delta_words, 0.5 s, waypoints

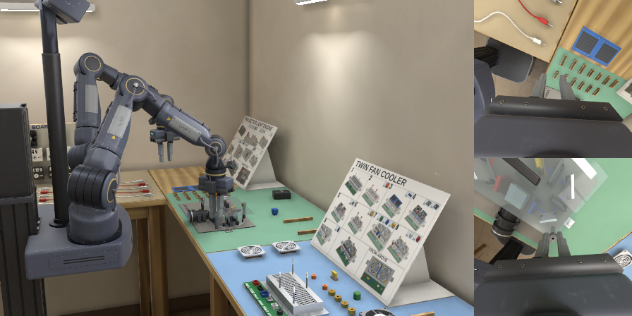R -71 542 1652, 0 100 0, 86 0 -51, 16. L -289 444 2045, 0 100 0, 80 0 61, 27. Base. Camera 605, 0 21 98, 100 0 0

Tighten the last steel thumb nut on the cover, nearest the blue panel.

R down 1 away 1 cw 29 open 11 L right 0 tipaway 0 B500500500
